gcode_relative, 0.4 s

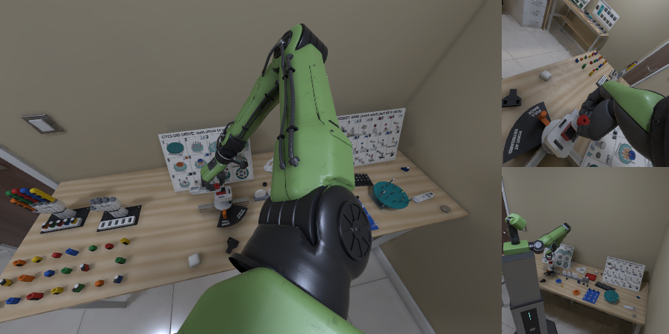R 408 -310 194, 2 -8 -100, 55 83 -6, 17, tips 14 29 125, 24 61 125, 6 62 125, -10 40 60. Base. Head -58 50. Camera 91 -65 757, 34 -54 -77, -85 -53 0

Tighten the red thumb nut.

G91 G1 X0.2 Y-0.7 Z-0.6 A8.5 B4.6 C-22.5 S2.1
M100 (ring) 0.0 1.0 -2.9
